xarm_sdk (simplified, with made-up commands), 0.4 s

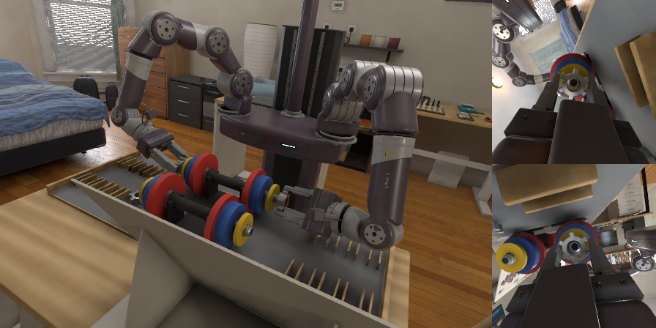R 386 -168 82, -2 90 -44, -100 0 4, 52. L 387 161 80, -27 -94 -21, 61 0 -79, 52. Base. Camera 979 330 455, -81 -39 -43, -47 88 9
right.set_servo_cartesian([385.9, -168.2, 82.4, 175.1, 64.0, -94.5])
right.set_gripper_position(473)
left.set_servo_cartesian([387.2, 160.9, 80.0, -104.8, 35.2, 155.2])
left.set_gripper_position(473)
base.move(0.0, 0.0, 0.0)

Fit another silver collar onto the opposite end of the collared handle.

right.set_servo_cartesian([385.9, -163.5, 82.4, 175.2, 64.0, -94.3])
right.set_gripper_position(383)
left.set_servo_cartesian([387.5, 156.2, 79.6, -104.8, 35.2, 155.2])
left.set_gripper_position(382)
base.move(0.1, -0.2, 0.0)
